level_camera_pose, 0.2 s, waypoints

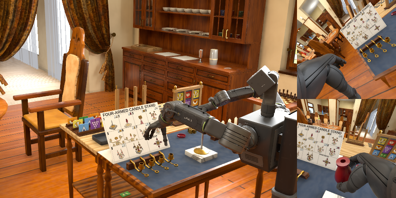R 313 697 1972, -45 85 -28, -53 -1 85, 39, tips 13 11 104, 20 63 105, 5 62 105, -8 34 48, -18 35 43. L 58 618 1440, 0 100 0, 71 0 -70, 81, tips 13 10 103, 18 -89 104, 3 -90 105, -11 -90 102, -24 -88 86. Base. Camera 918, 1 28 96, 100 -3 0
R578674743455585472447499585039t500500500i500500500m500500500r500500500l500500500 L515655610500600500571500430081t500500500i500500500m500500500r500500500l500500500 B500500500

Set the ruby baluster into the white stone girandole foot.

R585670730457585469440499580024t502522496i499488498m500490497r500501499l500499500
